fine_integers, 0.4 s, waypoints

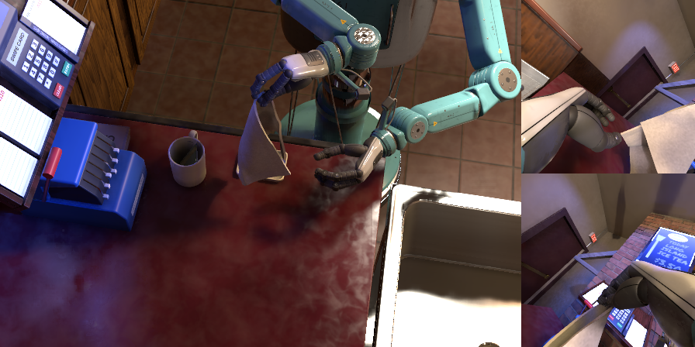R 624 -148 339, 47 -67 -57, 33 -47 82, 0, tips 12 49 123, 21 44 123, 4 59 125. L 629 -24 138, 18 -98 -3, -98 -18 0, 23, tips 15 -28 124, 21 -66 125, 4 -66 125. Camera 1523 4 1612, -50 -9 -86, -17 99 0
62422,-14805,33862,21015,6654,3473,0,1191,4892,12338,2092,4416,12341,388,5882,12536,62943,-2399,13832,13703,-11340,13242,2293,1536,-2803,12420,2109,-6570,12475,402,-6622,12480

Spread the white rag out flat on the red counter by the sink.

62415,-14828,33853,21015,6654,3468,44,1954,8137,10541,1794,2459,11219,444,4545,11984,66024,-7736,13607,12862,-11841,12581,2652,1489,-2589,12475,2108,-6733,12531,411,-6776,12539
